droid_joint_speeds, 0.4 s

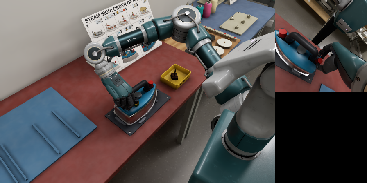R joints 114 31 -114 91 -39 99 57, 441 -88 104, 1 1 -100, -100 7 -1, 25, tips 15 27 125, 24 67 125, 6 67 125, -10 40 66, -21 39 59. Torso joints 561. Base. Camera 113 308 707, 38 -57 -72, -83 -56 0

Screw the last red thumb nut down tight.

[-0.03, -0.11, 0.05, -0.02, -0.15, 0.22, -0.35, 0.74, 0.000, 0.000, 0.000, 0.000, 0.000, 0.000, 0.000, 0.000, 0.000, 0.000, 0.000, 0.000, 0.000, 0.000, 0.000, 0.000, 0.000, 0.000, 0.000]
